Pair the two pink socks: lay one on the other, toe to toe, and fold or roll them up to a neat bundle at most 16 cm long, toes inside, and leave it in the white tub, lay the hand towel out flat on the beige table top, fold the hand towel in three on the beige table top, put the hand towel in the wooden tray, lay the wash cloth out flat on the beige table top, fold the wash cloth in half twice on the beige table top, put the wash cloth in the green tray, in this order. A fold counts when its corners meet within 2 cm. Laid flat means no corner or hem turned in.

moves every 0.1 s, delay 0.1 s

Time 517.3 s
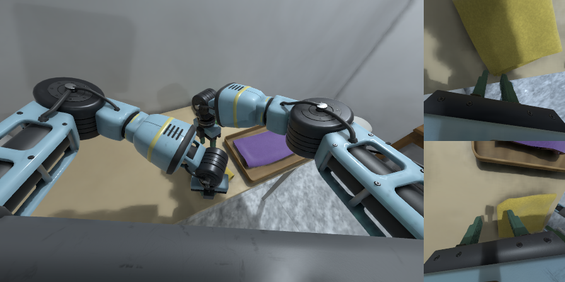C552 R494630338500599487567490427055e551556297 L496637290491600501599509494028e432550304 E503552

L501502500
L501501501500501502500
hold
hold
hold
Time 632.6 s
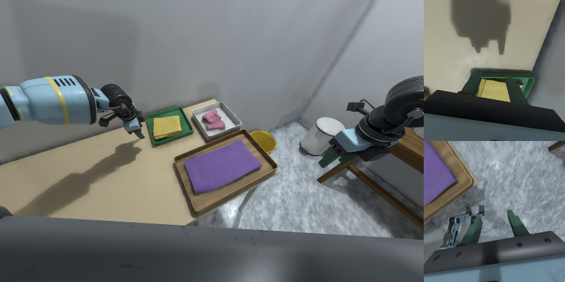C552 R588596300500600500599500514055e641540243 L417626356493597521464478591054e384541285 E503552

L498508499501500492500
L497509498501500490500
L497510498501500489500
L498511498501500489500
L499511499501500488500
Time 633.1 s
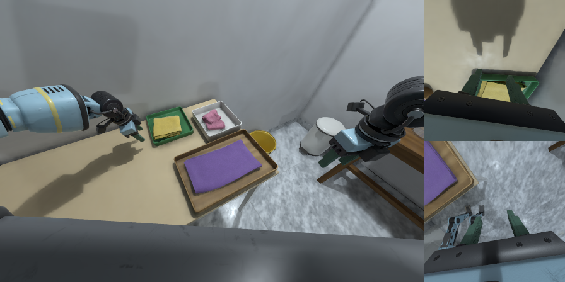C552 R588596300500600500599500514055e641540243 L416631356510597523461482590054e379546281 E503552

L500509499501500489500
L499507499501500491500
L499505499501500494500
L499504499501500496500
hold
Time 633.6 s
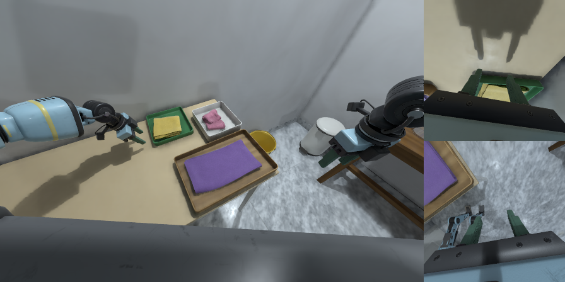C552 R588596300500600500599500514055e641540243 L416635355526593525458487590054e375552276 E503552

hold
hold
L500498499
L500495497500501501500
L500490494499502503500
L499485492499503504506
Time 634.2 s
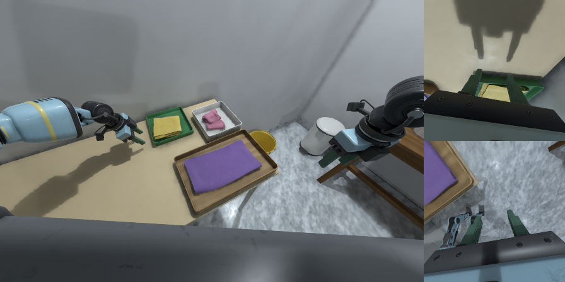C552 R588596300500600500599500514055e641540243 L416634354525593525459487590054e374550275 E503552

L499480489499503504500e494485494
L499476486499504505510
L499473482498505506500
L499473478498506506500
L498474474498507506500
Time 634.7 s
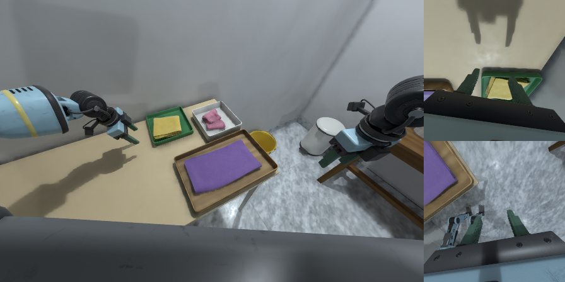C552 R588596299500600500599500514055e641540243 L415621346518596521468485594064e369542270 E503552

L497475471497508506506
L498476467497508506500
L500477463497508506500
L501477461497509506500e488492479
L502477460497509505505
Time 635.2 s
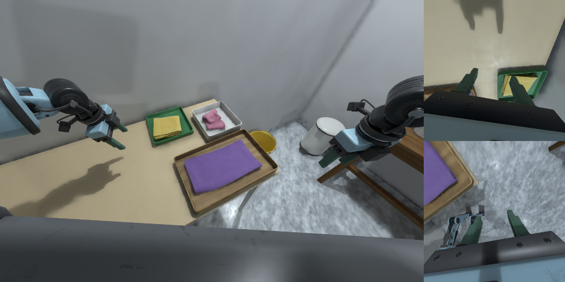C552 R588596299500600500599500514055e641540243 L414607328510598515484487598070e363538259 E503552

L503479460497509505500
L502482460497509505500
L502485459497509504500
L503487460497508503504
L504490463498507502500
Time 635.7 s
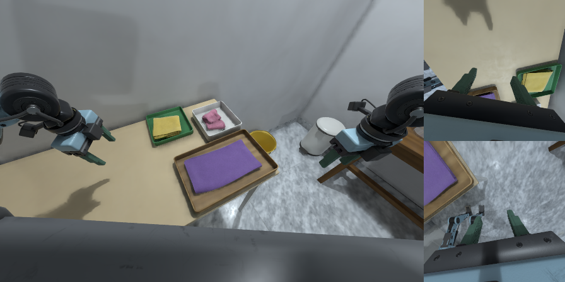C552 R588596299500600500599500514055e641540242 L416597306503599510501490599079e358538246 E503552

L504493467498506502500
L504495473498506501500
L504497478498505501500
L503499484
L502499490499501500500
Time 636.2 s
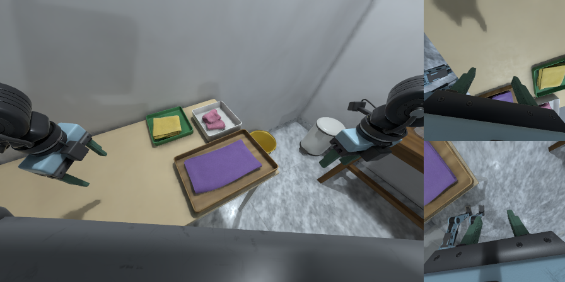C552 R588596299500600500599500514055e641540242 L418594291501600508512492599079e356541240 E503552

L501500496499501500500
hold
hold
L500500500
hold
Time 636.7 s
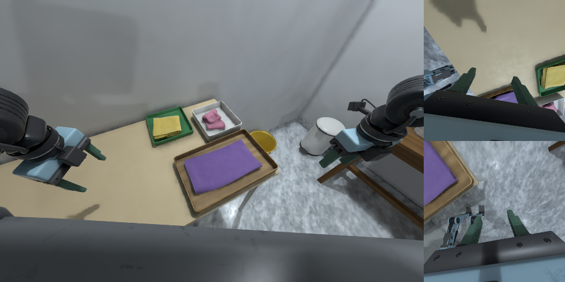C552 R588596299500600500599500514055e641540242 L418594289501600507513493599079e355541240 E503552

hold
hold
hold
hold
hold
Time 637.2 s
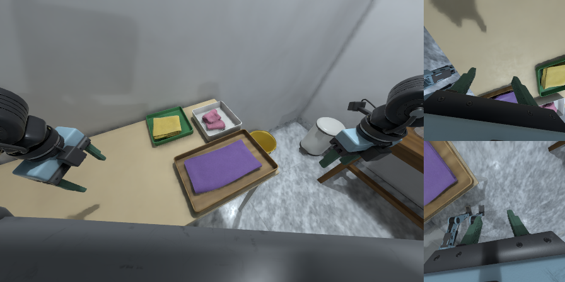C552 R588596299500600500599500514055e641540242 L418594289501600507513493599079e355541240 E503552

hold
hold
hold
hold
hold
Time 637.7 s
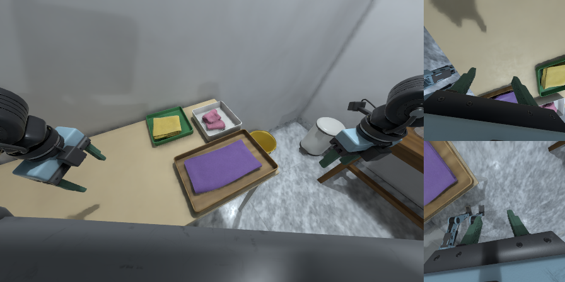C552 R588596299500600500599500514055e641540242 L418594289501600507513493599079e355541240 E503552

done
